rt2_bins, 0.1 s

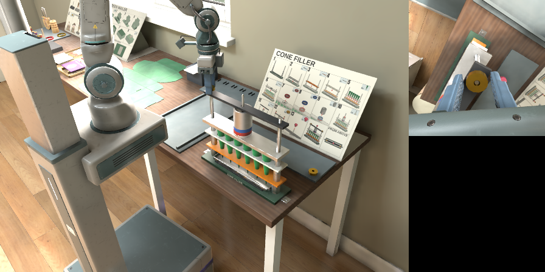R 298 -218 289, 0 0 -100, 88 48 0, 38. Base. Camera -470 -913 832, 59 57 -58, 66 -75 -7

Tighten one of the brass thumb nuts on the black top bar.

0 128 128 128 128 128 108 168 128 128 128
